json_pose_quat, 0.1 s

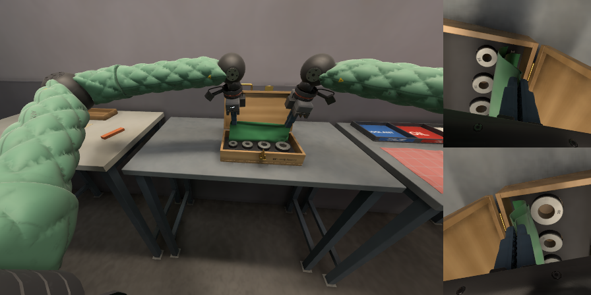R 751 -84 117, 23 14 -96, -95 -19 -26, 3. L 711 133 119, 27 -3 -96, 95 19 26, 3. Head 16 34. Camera 147 25 379, 79 23 -57, 28 -96 0
{"right": {"position": [0.751, -0.084, 0.117], "rotation": [0.128, -0.768, 0.625, -0.048], "gripper": 0.003}, "left": {"position": [0.711, 0.133, 0.119], "rotation": [0.116, 0.631, 0.763, 0.074], "gripper": 0.003}, "head": [0.280, 0.594]}

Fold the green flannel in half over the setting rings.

{"right": {"position": [0.741, -0.086, 0.110]}, "left": {"position": [0.701, 0.131, 0.112], "gripper": 0.004}, "head": [0.278, 0.593]}
